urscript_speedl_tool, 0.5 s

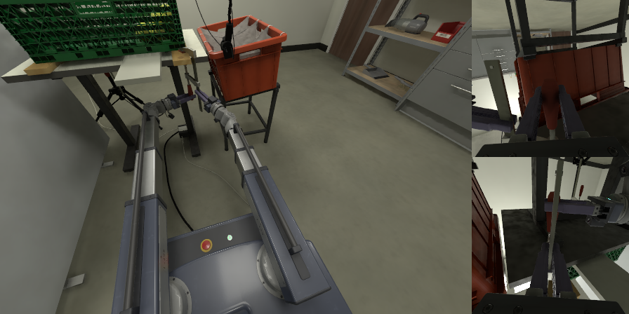R -197 403 795, -68 -23 70, -72 -1 -70, 6. L -251 457 862, 77 -1 63, -63 -1 77, 27. Camera 978, 0 76 65, 100 0 0

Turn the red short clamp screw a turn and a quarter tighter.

speedl(in_tool([0.000, 0.000, 0.000, 0.00, 0.00, 0.00]), a=5) # right
rq_move(254) # right
speedl(in_tool([0.000, 0.006, 0.000, -0.68, 0.00, 0.00]), a=5) # left
rq_move(210) # left
